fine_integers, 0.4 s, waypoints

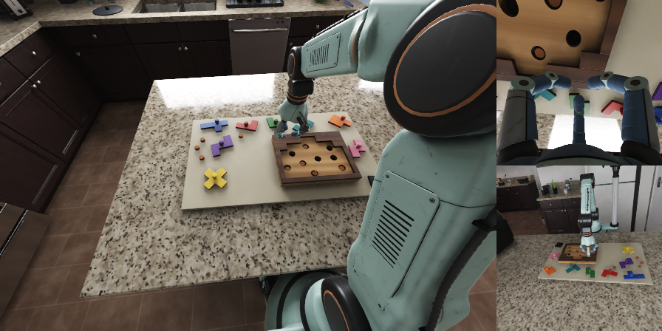R 468 9 84, 0 -1 -100, 42 91 -1, 28, tips 0 -22 133, 19 11 133, -19 11 132. Base. Camera 44 202 555, 54 -6 -84, -11 -99 0
46787,871,8436,6825,30643,-109,2788,0,-2195,13293,1908,1077,13271,-1926,1054,13247,0,0,0

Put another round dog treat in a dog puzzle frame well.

53304,14986,7678,6016,30787,24,2818,0,-2182,13289,1837,1053,13270,-1858,1030,13248,-2,5,1
